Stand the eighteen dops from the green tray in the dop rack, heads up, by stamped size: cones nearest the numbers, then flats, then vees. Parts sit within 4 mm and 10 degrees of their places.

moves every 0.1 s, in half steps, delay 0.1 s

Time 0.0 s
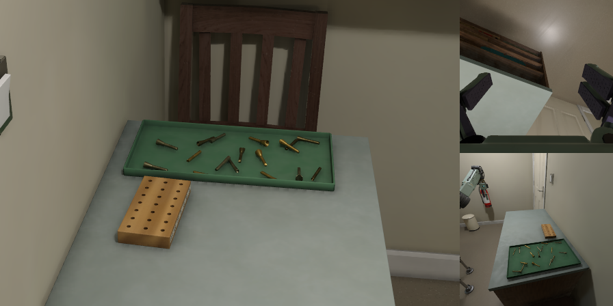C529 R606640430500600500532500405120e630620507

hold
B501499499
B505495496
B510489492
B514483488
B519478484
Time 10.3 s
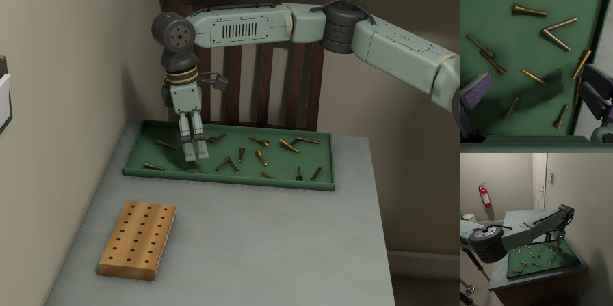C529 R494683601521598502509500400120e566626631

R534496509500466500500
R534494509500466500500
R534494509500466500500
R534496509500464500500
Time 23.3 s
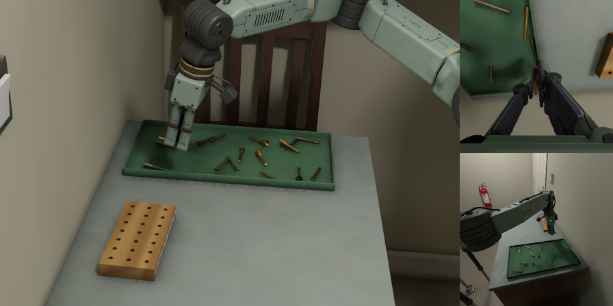C529 R483670579477597508483504401005e568613630

R494498479511466508500e499494496
R492500479511466508500e498496498
R492500479514466510500
R494500475516466510500
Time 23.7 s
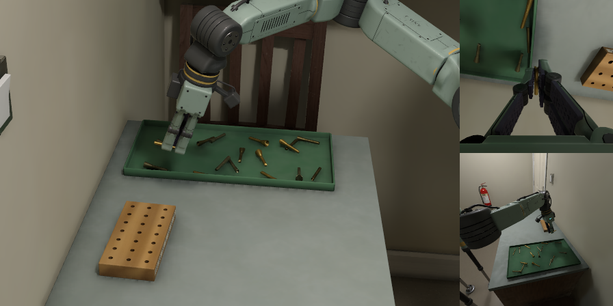C529 R481670575468594510509513401005e568612629

R494500477515468508500
R492498477515468508500
R491498479516468510500
R491498479518468509500e496488490
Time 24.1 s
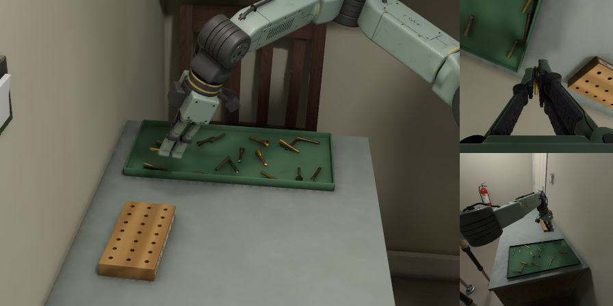C529 R480669570460591512531526409005e567611627

R492498479520470509500e496484488
R494498477520470509500e494488489
R494498475520470509500e491508493
R492500477520470509500e487522496
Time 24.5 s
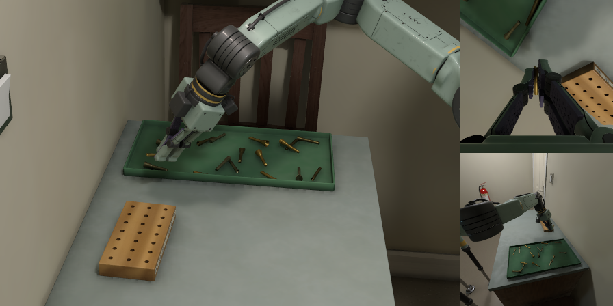C529 R478669565451586515548541423005e565610625

R492502477522470509500e487514494
R492500477522472509500
R494498477524472508500
R494500479524472508500
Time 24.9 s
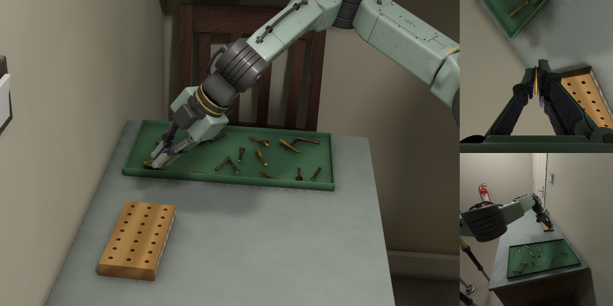C529 R476669560442580517560555443005e563611623

R494500479524472508500e490502489
R494498479526474508500e486516490
R494498477525476506500e486508486
R494498477528476508500e487492482
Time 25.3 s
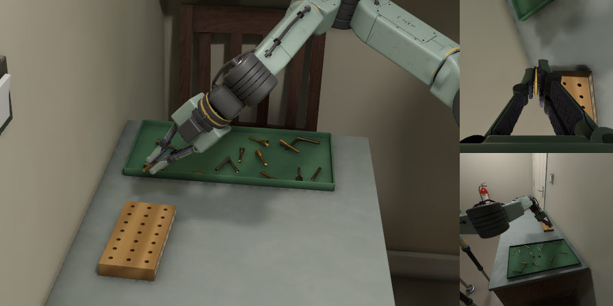C529 R475669555434573518566568468005e560612621

R495498481528476508500e489486482
R495500481528476508500e488508490
R493502481527476506500e486516490
R493500481529478505500e487502484
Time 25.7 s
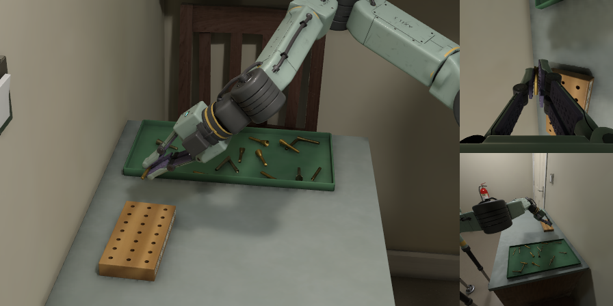C529 R474669551427565520566575495005e557612618

R493498481530478507500e487490480
R494500479532478507500e485508484
R495500481532480507500e485512484
R497502480531480505500e487500480
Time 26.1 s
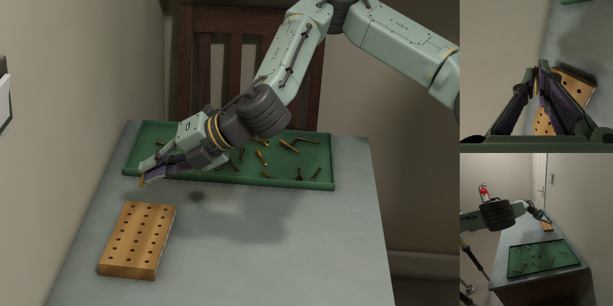C529 R472669546421557522561576523005e554613614

R497496480532480507500e488488478
R495500483531482505500e485506484
R493504485533484505500e485514484
R494506487533484505500
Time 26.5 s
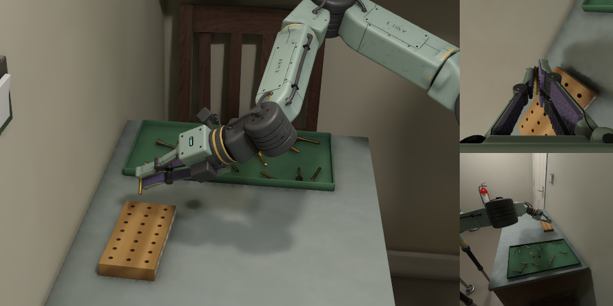C529 R471669542416549523553569548005e551613610

R496504487534484507500
R498502488533484505500e487506484
R498506488535486504500e488514486
R496508488533486503500e489502480
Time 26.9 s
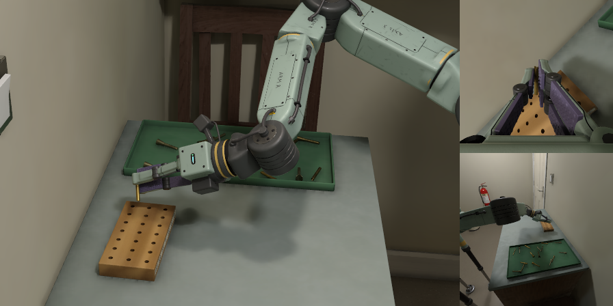C529 R470669540411540524544556570005e549614606

R496506488535488504500e490488473
R496504490535488502500e490492475
R498508490535488502500e490514486
R497508492535490502500e490512486
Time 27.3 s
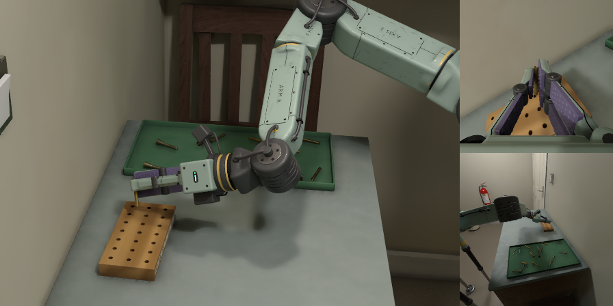C529 R469671537408531525535536586005e547613601

R499508492535490502500
R497508492537490502500e490496475
R497508492537492502500e489514484
R499510494530494509500e487522484
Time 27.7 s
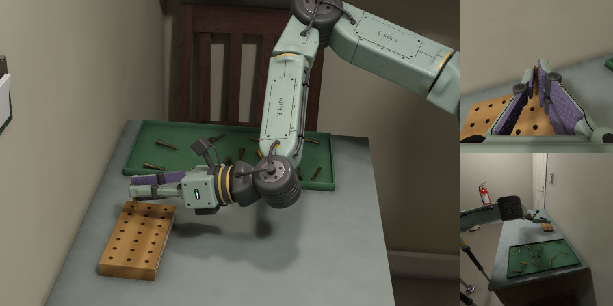C529 R469673536406523525528512595005e544614597

R499514494525496514500
R499510496515498518500
R500506498507500515500
R500504500
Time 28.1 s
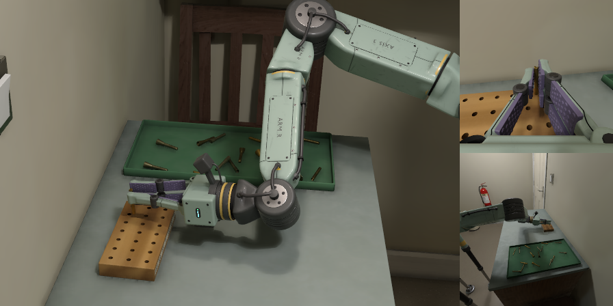C529 R469675535404509525525499597005e542618592

R500502498500500502500
R500500500
hold
R500500498
R494498479
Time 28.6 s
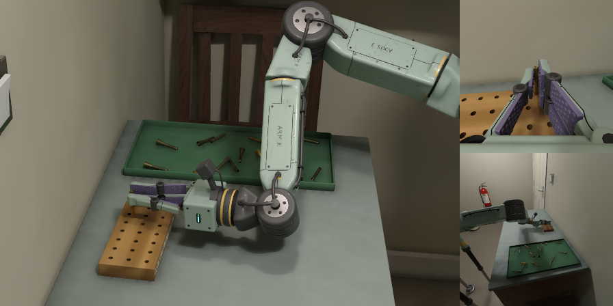C529 R469675535404507525525499597005e541619592

R488496453
R484496430
R486498415
R487502419
